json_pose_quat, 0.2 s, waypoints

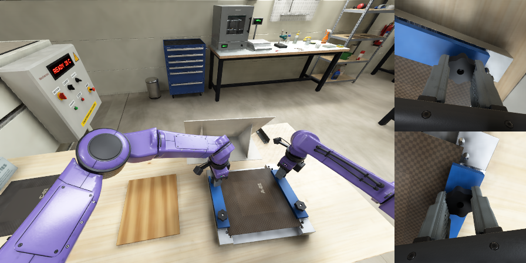R 483 -407 79, 1 0 -100, 53 -85 0, 31. L 468 -103 81, 0 0 -100, 97 23 0, 31. Base. Camera 134 -4 670, 74 -4 -67, -6 -100 0
{"right": {"position": [0.483, -0.407, 0.079], "rotation": [0.000, 0.961, 0.276, 0.003], "gripper": 0.031}, "left": {"position": [0.468, -0.103, 0.081], "rotation": [0.001, 0.622, 0.783, 0.002], "gripper": 0.031}, "base": [0.000, 0.000, 0.000]}

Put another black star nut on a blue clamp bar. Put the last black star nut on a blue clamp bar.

{"right": {"position": [0.482, -0.406, 0.076], "rotation": [0.001, 1.000, 0.026, 0.003], "gripper": 0.000}, "left": {"position": [0.465, -0.103, 0.079], "rotation": [0.001, 0.798, 0.603, 0.001], "gripper": 0.000}}
